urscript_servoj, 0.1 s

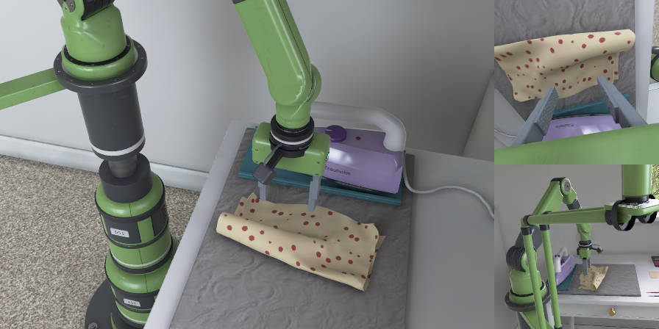R joints -22 46 103 -8 35 62, 390 162 74, 1 1 -100, -75 -66 -1, 70. Camera 890 -212 769, -61 36 -70, 51 86 0
servoj([-0.3914, 0.8100, 1.7934, -0.1474, 0.6116, 1.0740])
rq_move(82)

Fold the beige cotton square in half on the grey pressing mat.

servoj([-0.3861, 0.8797, 1.8269, -0.1138, 0.5053, 1.1265])
